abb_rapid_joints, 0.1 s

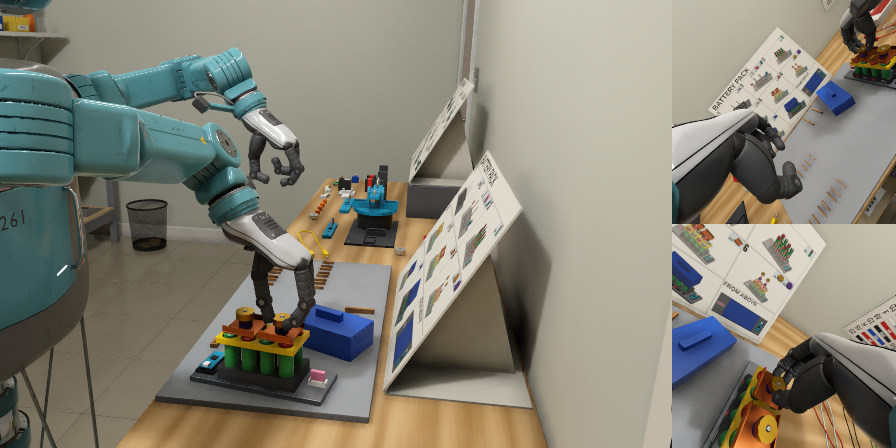R joints 108 19 -105 104 60 -86 107, 531 -70 110, 0 -1 -100, 94 -33 0, 14, tips 9 32 124, 24 60 125, 6 61 125. L joints 124 75 -103 133 76 -68 48, 437 266 198, -1 1 -100, -97 25 1, 12, tips 18 -28 107, 18 -66 108, 6 -44 74. Torso joints 281. Camera 700 -760 442, -14 95 -28, 99 15 2
T_ROB_R: MoveAbsJ [107.8,19.1,-105.4,103.6,59.8,-86.1,107.4], vmax, fine, tool0;
T_ROB_R: g_MoveTo 13.9;
T_ROB_R: Set_thumb [9.1,31.6,123.7];
T_ROB_R: Set_index [24.2,60.3,125.0];
T_ROB_R: Set_middle [5.8,60.7,125.2];
T_ROB_L: MoveAbsJ [123.8,75.4,-102.9,133.4,76.3,-68.2,47.6], vmax, fine, tool0;
T_ROB_L: g_MoveTo 11.7;
T_ROB_L: Set_thumb [17.6,-27.8,106.6];
T_ROB_L: Set_index [17.9,-65.7,108.2];
T_ROB_L: Set_middle [6.4,-43.5,73.8];
Set_torso [280.8];

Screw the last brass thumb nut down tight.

T_ROB_R: MoveAbsJ [107.3,14.2,-104.6,98.0,64.2,-94.1,118.2], vmax, fine, tool0;
T_ROB_R: g_MoveTo 0.3;
T_ROB_R: Set_thumb [19.7,52.0,116.9];
T_ROB_R: Set_index [22.1,51.8,122.2];
T_ROB_R: Set_middle [5.4,50.7,120.9];
T_ROB_L: MoveAbsJ [123.8,75.4,-102.8,133.4,76.4,-68.2,47.5], vmax, fine, tool0;
T_ROB_L: Set_thumb [17.6,-27.9,106.6];
T_ROB_L: Set_index [17.9,-65.0,108.2];
T_ROB_L: Set_middle [6.4,-43.6,73.7];
